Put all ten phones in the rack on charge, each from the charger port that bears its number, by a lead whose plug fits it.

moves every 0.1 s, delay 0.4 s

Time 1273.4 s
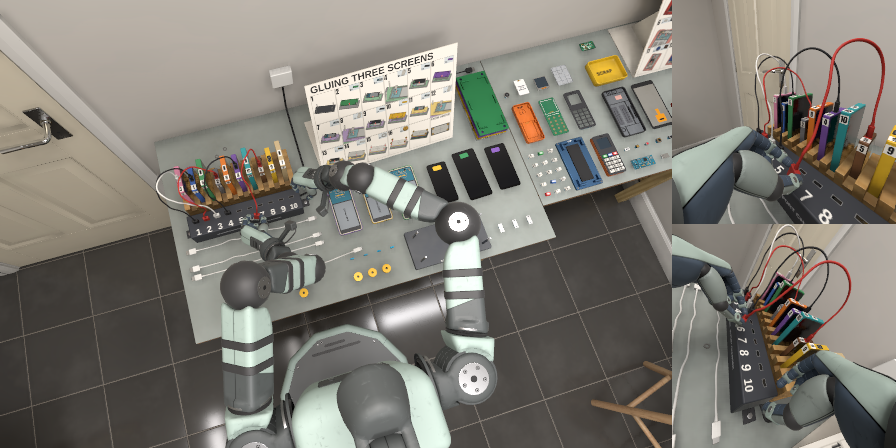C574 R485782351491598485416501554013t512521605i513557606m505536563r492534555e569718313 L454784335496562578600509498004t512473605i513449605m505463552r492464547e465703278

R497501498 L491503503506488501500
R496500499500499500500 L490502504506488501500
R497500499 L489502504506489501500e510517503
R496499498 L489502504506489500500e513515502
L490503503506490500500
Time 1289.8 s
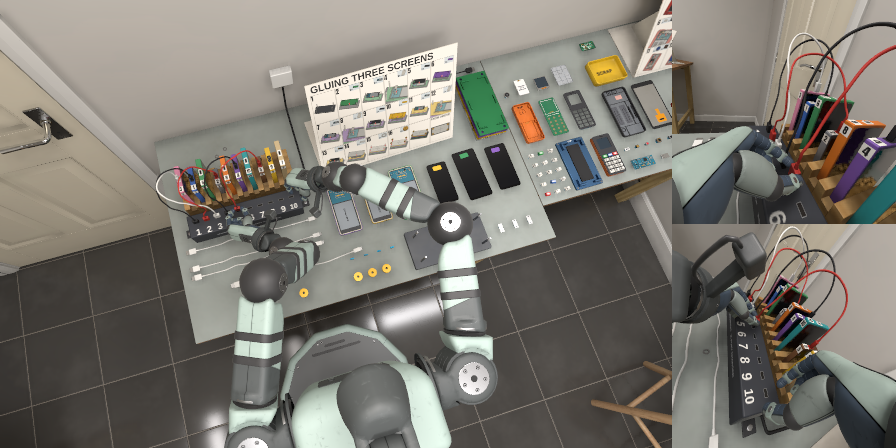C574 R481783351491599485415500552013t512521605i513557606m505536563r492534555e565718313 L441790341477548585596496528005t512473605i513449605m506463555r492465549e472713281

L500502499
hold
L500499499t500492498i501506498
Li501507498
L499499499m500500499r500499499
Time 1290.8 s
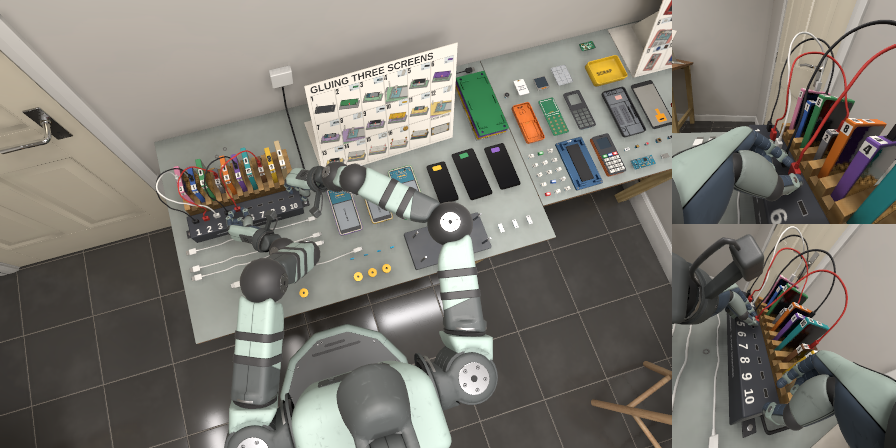C574 R481783351491599485415500552013t512521605i513557606m505536563r492534555e565719313 L441791341477548585596496528004t512473605i514449605m506463555r492464549e472714281

L499502499t501486496i502512496
L499503499i502512496m500499499
L500503499t501484495i502514495
Lt500481493i502517493m500500499
Lt501478491i503520491r500500499
L500502499t501476490i504522490
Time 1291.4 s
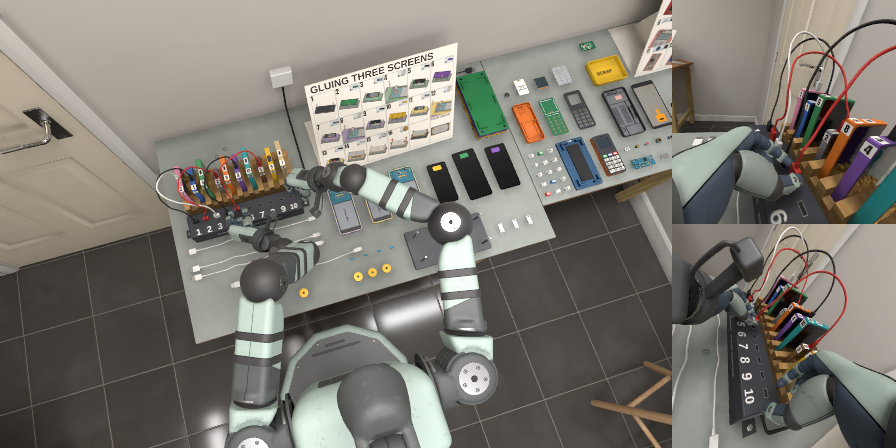C574 R481783351491599485415500552013t512521605i513557606m505536563r492534555e565718313 L441791341477547585596496528004t513473605i514449605m506462554r492464548e472714281

L500502499t501474488i504524488
Lt502473488i504526487
L499502499
hold
hold
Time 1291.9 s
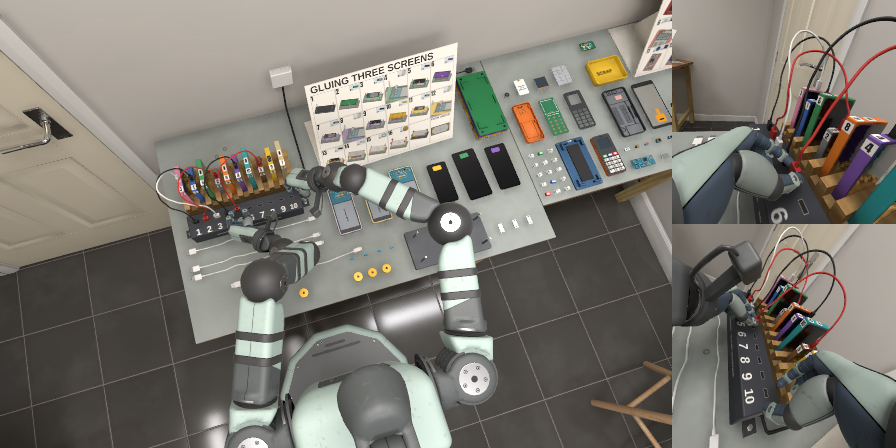C574 R481783351491599485415500552013t512521605i513557606m505536563r492534555e565719313 L441792341477547585596496528003t513472605i515449605m506462553r492464547e472714282

hold
Lt503466482i507531481
L500503500t503465480i507533479
hold
L499504500t503465480
hold
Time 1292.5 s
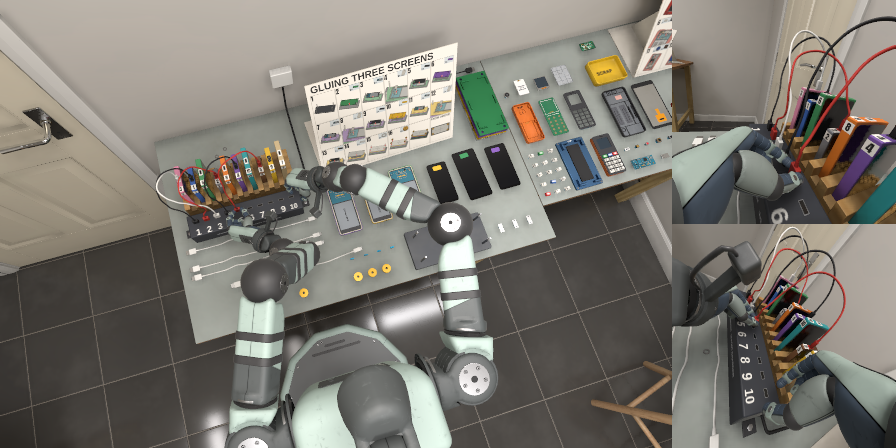C574 R481783351491599485415500552013t512521605i513557606m505536563r492534555e565719313 L441792341477547585596496528003t513472605i513450605m506462553r492464547e472715282

hold
hold
L499504500
hold
hold
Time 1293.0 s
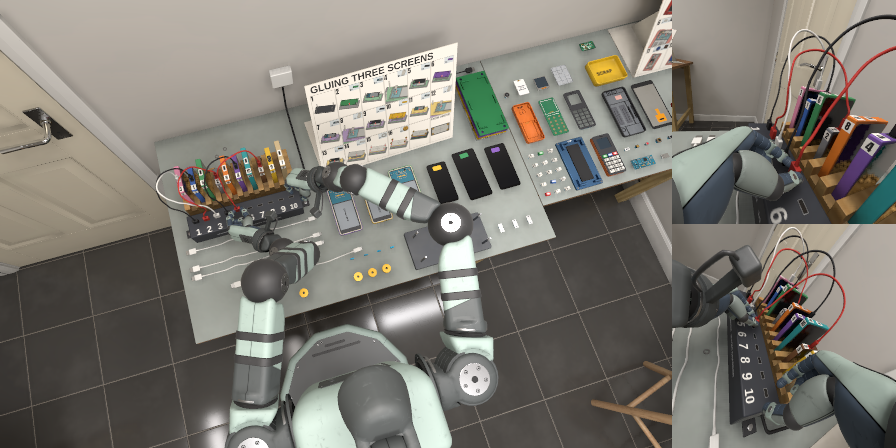C574 R481783351491599485415500552013t512521605i513557606m505536563r492534555e565719313 L440792341477547585596496528003t513471604i514450605m506462553r492464547e472715282

hold
hold
L499504499
hold
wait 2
L500505499t501465480
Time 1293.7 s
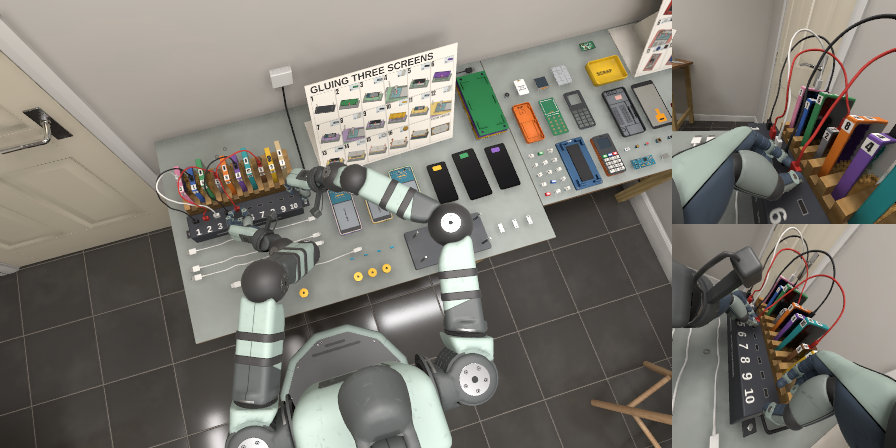C574 R481783351491599485415500552013t512521605i513557606m505536563r492534555e565719313 L440792341477547585596496528003t514471604i514450605m506462553r492464547e472715282

L500506499
hold
L500506499
L500507499
hold
hold
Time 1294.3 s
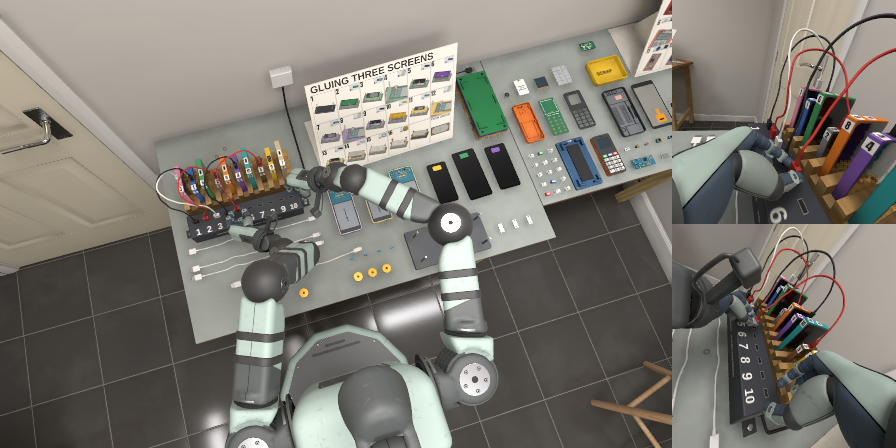C574 R481783351491599485415500552013t512521605i513557606m505536563r492534555e565719313 L440792341476547585596496529003t514471604i514450605m506462553r492464547e472716282

L499506499
hold
L499506499
hold
hold
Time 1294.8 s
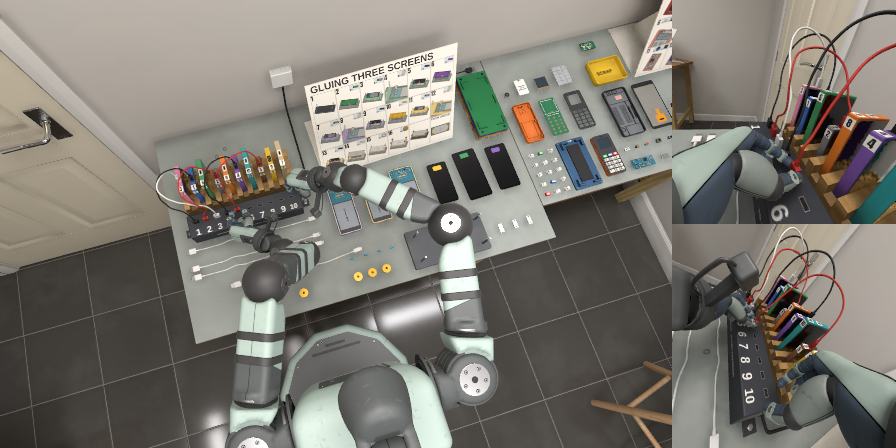C574 R481783351491599485415500552013t512521605i513557606m505536563r492534555e565719313 L441793341476547585596496529003t513471604i514450605m506462553r492464547e472716282

L499507500
hold
hold
L499507499
hold
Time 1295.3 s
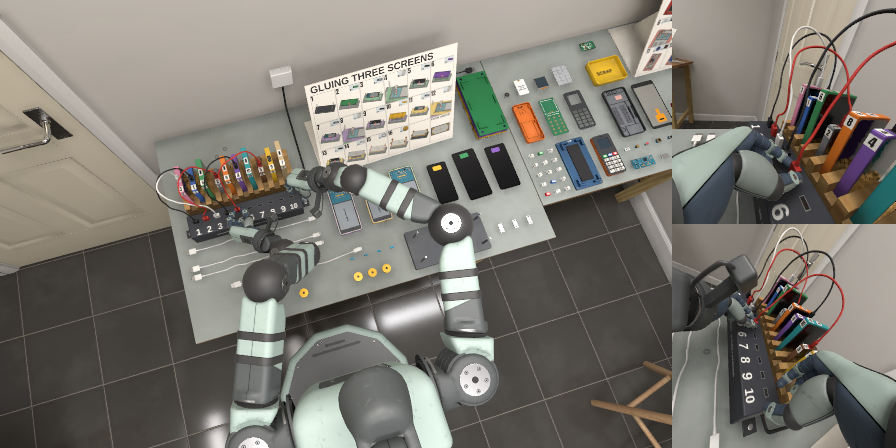C574 R481783351491599486415500552013t512521605i513557606m505536563r492534555e565719313 L441793341476547585596496528003t513471604i514450605m506462553r492464547e472717282

hold
hold
hold
L499502500
L499504500t499472487i504526486
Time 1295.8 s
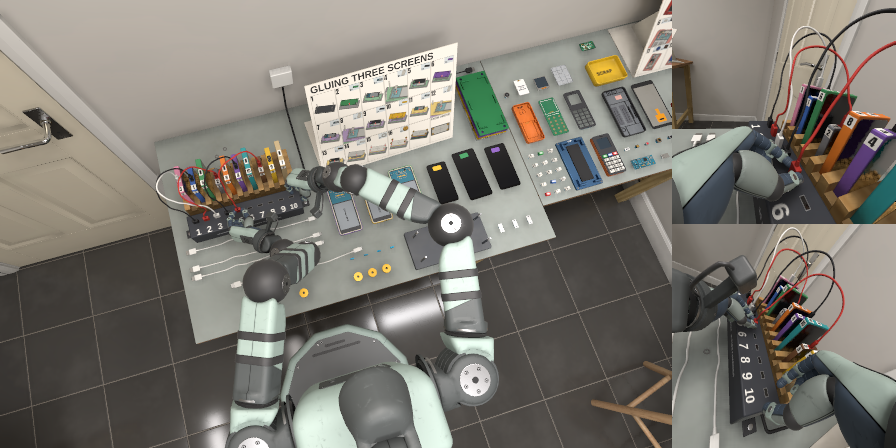C574 R481783351491599485415500552013t512521605i513557606m505536563r492534555e565719313 L441794341476547585596497528003t513472604i514450605m506462553r492464547e472717282

L499504500t499490497i501510497
Lt501500500i500499500
Lt501500500
Lt500500499i500499500
hold
Lt500501499i500497500
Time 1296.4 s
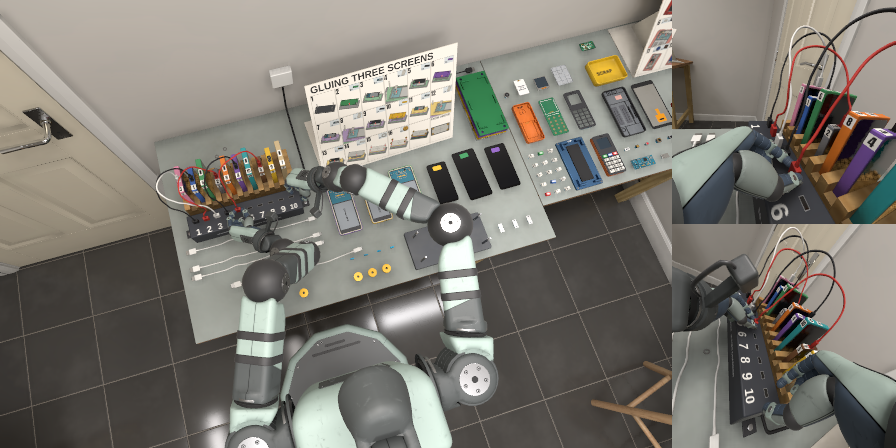C574 R481783351491599485415500552013t512521605i513557606m505536563r492534555e565719313 L441793341476547585596496528004t513472605i514450605m506462553r492464547e472717282

Lt500501500
Lt500501500i500497500
Li500497500
Li500496500
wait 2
R502499499 L501497495r500500501
R505497498 L502493489i499496501
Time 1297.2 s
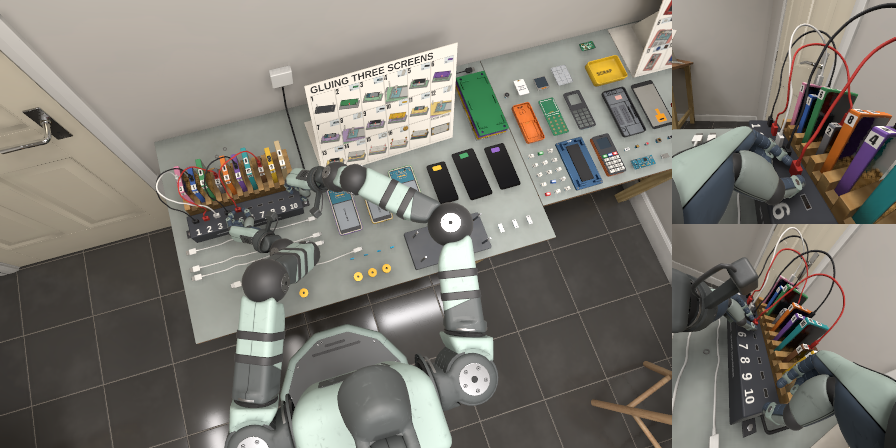C574 R481783351491599485415500552013t512521605i513557606m505536563r492534555e565719313 L441794341477548584596497529009t514476604i514447604m506462553r492464546e472717282

R513493496500503500500 L503487482t499501500i499499501m500501502r500500502
R521490492500505500500 L506484476500500500500m500501504r500501503
R527489490500507500500 L508483474499501501500i499502500m500500505r500501504
R529490488501508500500 L508484475497503502500m500500505r500501505
R526493489501507499500 L506488480493506504500i500501500m500500505r500501504
R521495490500506499500 L504492485490509506500m500501503r500501504
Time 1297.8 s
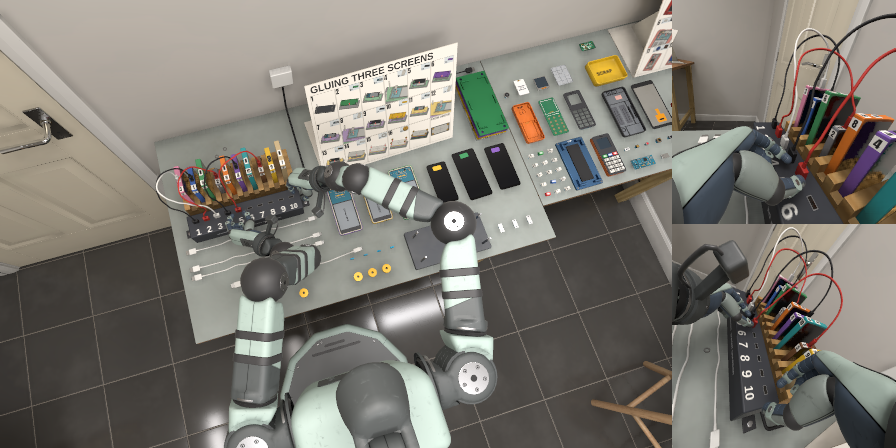C574 R485781350491599486416500554013t512521605i513557606m505536563r492534555e571717313 L441791336477548585596496528010t513476604i513443605m506463554r492464548e472711281

R517496490500505500500 L504494489488510507500m499500503
R516497490500505500500 L505494491488510507500
R515496490500505499500 L506493491488510507500
R514496490500506499500 L506493491487511507500
R513497491500506500500 L506494492487511507500
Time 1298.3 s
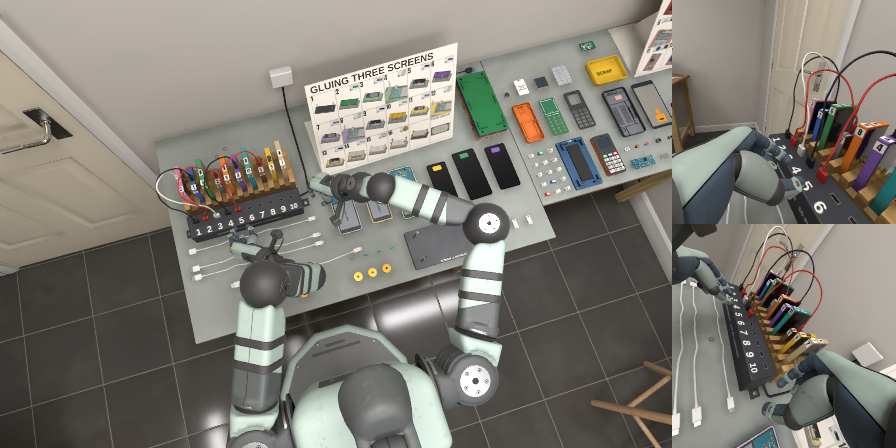C574 R497778346490599488423500563013t512521605i513557606m505536563r492534555e583714311 L445785326481554582598504520010t513477604i513445605m506463561r492466554e473704279

R512498492500505500500e512503497 L507495493488511507500
R512498492500505500500 L508496494488510507500
R512498492500505499500 L508496495488510507500
R512498491500505499500 L508497495487511507500
R512499491500506499500 L507497495488511507500
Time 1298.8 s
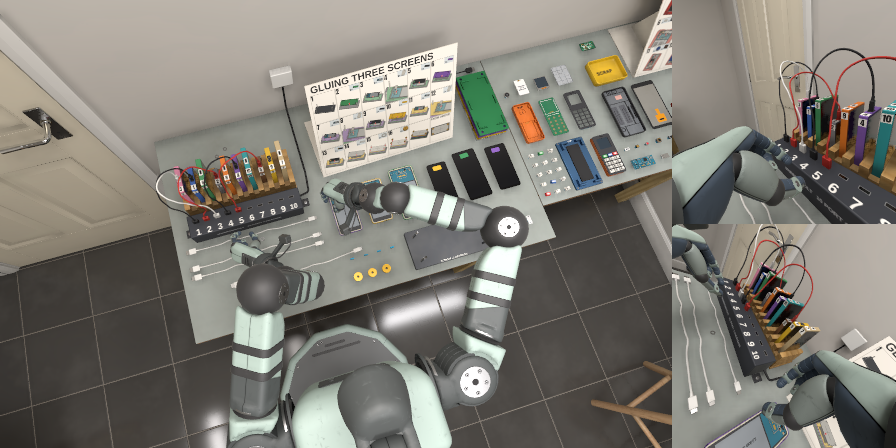C574 R505776341489599489429500571013t512521605i513557606m505536563r492534555e591712309 L448783322488570570598518499010t513477604i513445605m505463562r492466555e473697275

R511499491500506500500 L507498495488510507500
R511499491501505500500 L507498495488510507500
R512499492501505500500 L507499495487511507500
R513499492500504500500 L506499494487511507500
R513499493500504499500 L506499493488511507500
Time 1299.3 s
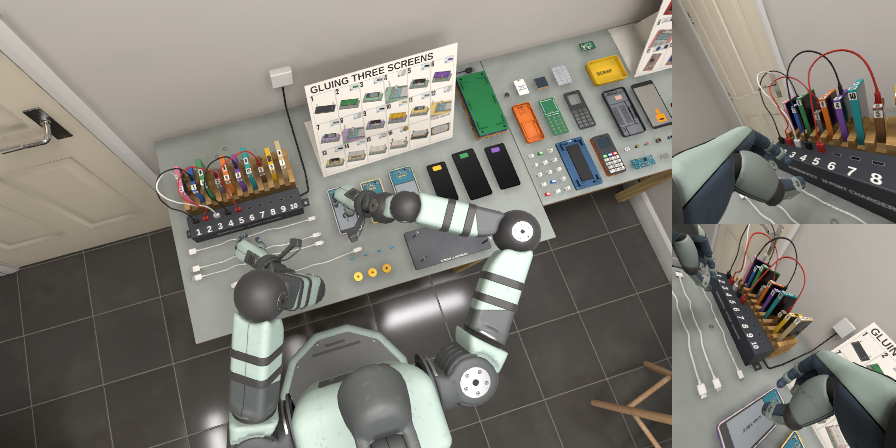C574 R512776337488599490437500578013t512521605i513557606m505536563r492534555e598712306 L453781319490583554592529473010t513477604i513445605m505463562r492466555e474690272

R512500492500504499500 L507499493488510507500
R512499492500504500500 L507500493488510507500
R512499492500504500500 L506500494488510507500
R512499492500504500500 L506500494488511506500t500496499i500503499
R511500492500504499500t500501500i500499500 L506500494487511507500t500499500i499500500
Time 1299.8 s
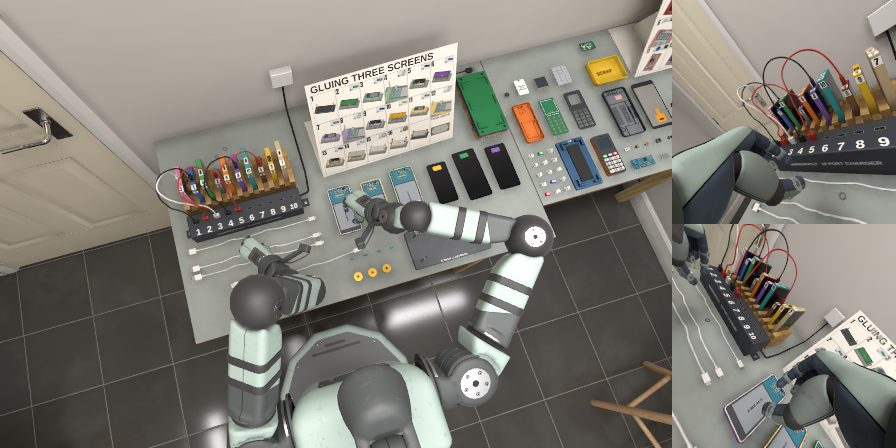C574 R518776335488599492443500582013t512521605i513557606m505536563r492534555e602712304 L456781317487592538582531452010t513477604i513445605m505463562r492466555e473686269

R511500493500504499500 L506501494487510507500t500495499i500504499
R511500494500504500500 L507501494488510507500t501489497i502510497m500500498r500500498
R511500494500504500500 L507502495488511507500t502483494i503517494m500500497
R511500493500503500500 L507502495488511507500t500505502i499495502m500500501r500500501e498500501
R511500492501503499500 L506503495488511507500t499511503m500500502e493503504
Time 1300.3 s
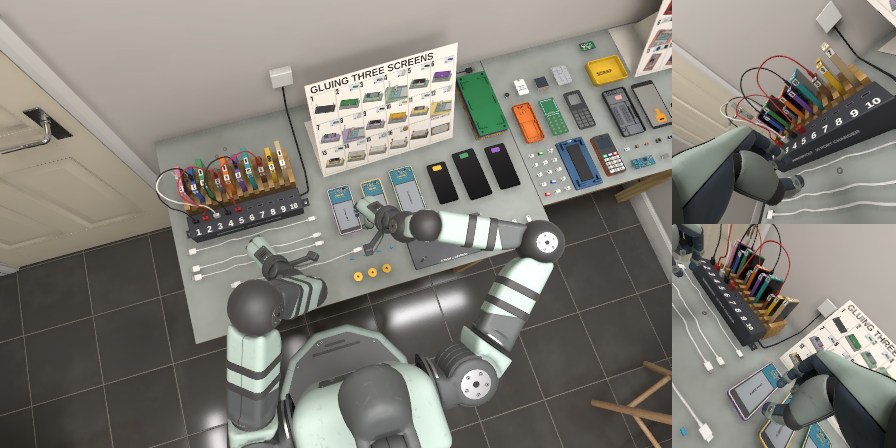C574 R525776331488599493450500587013t512522605i513557606m505536563r492534555e608711301 L460782313480596518565527429008t513475604i513446605m505463562r492466555e473683266

R510500493501504499500 L506504495488510507500t499510503i498491503e490505505
R510501493500504500500 L506504495487510507500
R511500494500504500500 L506503495488510507500
R510500495500504500500 L507503495489510506500
R509500496500503500500 L506503495490509506500i500499500
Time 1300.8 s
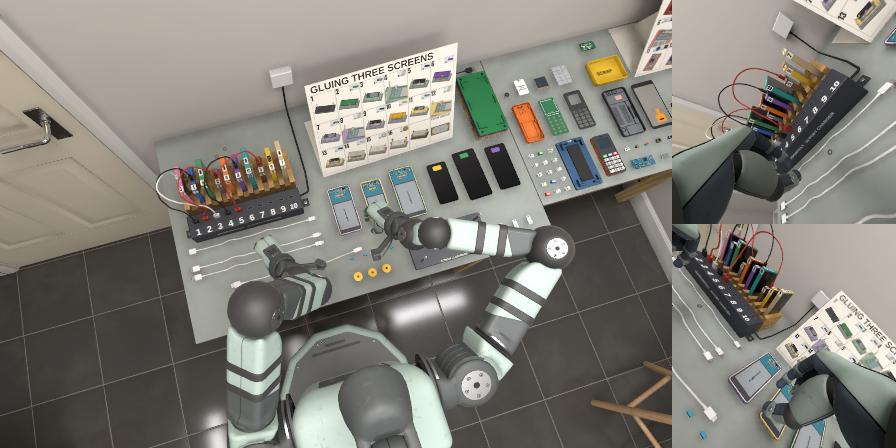C574 R530776328487599494455500589012t513522605i513557606m505536563r492534555e612712299 L463783311471596503549518415003t513472604i513449605m505463562r492466555e473682266

R506500496500502499500 L504502496492507504500e500504504
R504500497500502499500e502504500 L503502497494505503500
R501500498
hold
hold
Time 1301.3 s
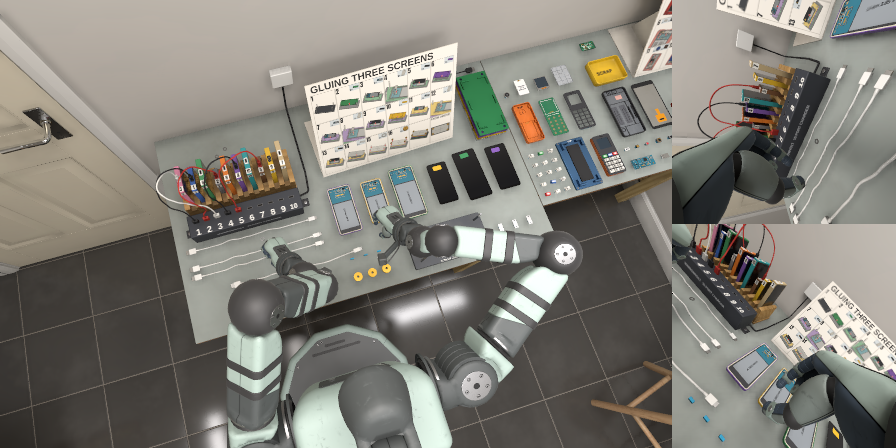C574 R536777326487599495461500592012t513522605i513557606m505536563r492534555e615712296 L467785308458590488531502405009t513476605i513446606m505463562r492466556e473684267

L499499498500500500500
hold
hold
hold
L499500499
hold
